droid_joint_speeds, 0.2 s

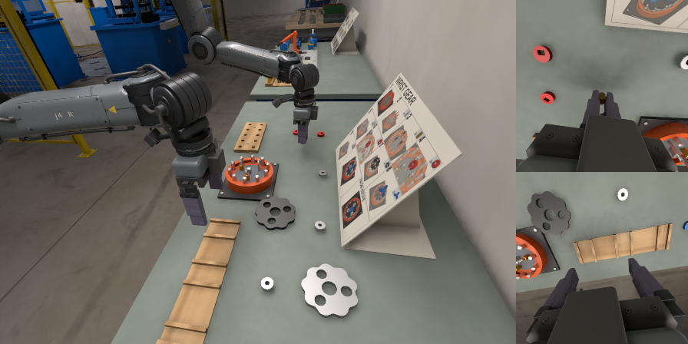R joints -24 13 -15 123 44 -98 -24, 270 -255 157, 0 0 -100, 0 -100 0, 94. L joints 7 6 -8 75 -41 -79 40, 441 198 48, 0 0 -100, -12 -99 0, 13. Torso joints 680. Base. Camera 465 -614 506, -19 78 -59, 98 18 -7

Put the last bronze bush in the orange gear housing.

[0.00, 0.00, 0.00, 0.00, 0.00, 0.00, 0.00, 0.00, -0.33, -0.36, 0.17, 0.76, -0.21, -0.62, 0.13, 1.00, 0.000, 0.000, 0.000, 0.00]
